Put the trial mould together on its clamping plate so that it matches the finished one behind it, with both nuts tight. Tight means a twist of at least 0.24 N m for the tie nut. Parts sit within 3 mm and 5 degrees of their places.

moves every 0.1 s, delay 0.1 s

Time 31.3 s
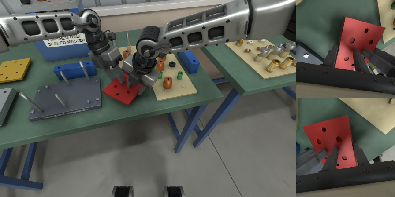C552 R484596335474595515583530452041e562516305 L467594345527595484582468453041e407529299 E500552

R510462478 L528466469
R513464472 L531467463
R514468470 L532471461
R513472472502500504508 L531475463
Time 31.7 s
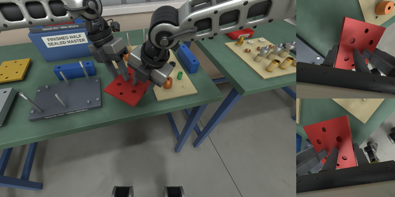C552 R493582323474595516582530452041e574506300 L476581332527595484582469453041e404522297 E500552

R510479478 L527482468498501497508
R505486484 L523490474
R500493492 L517496483498501496500
R496497499 L513500489
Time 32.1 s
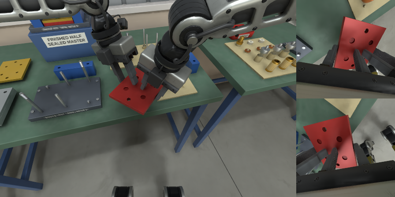C552 R498578314474595516582530452042e581503296 L482577324526595484582469452042e404519297 E500552

hold
R493497504
R492496504
hold
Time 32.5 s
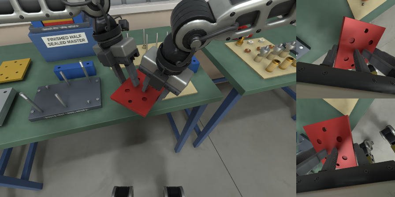C552 R499578313474595515582530452042e581503296 L482577323527595484582469452042e405519297 E500552

hold
B498500506
B494500516
B490500528
L508498494 B486500539
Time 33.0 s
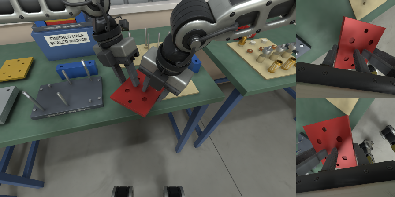C552 R499578313474595515582530452043e580503296 L482577323527595484582469452042e403519295 E500552

R491495504 B482499549
B479499558
L508498494 B477498565
B475498570
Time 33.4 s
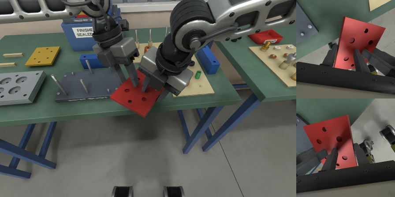C552 R499578313474595515582530452042e579503297 L482577323527595484582469452042e402519293 E500552

B473498574
R492495504 B472498577
B472498577
L508499495 B473498576
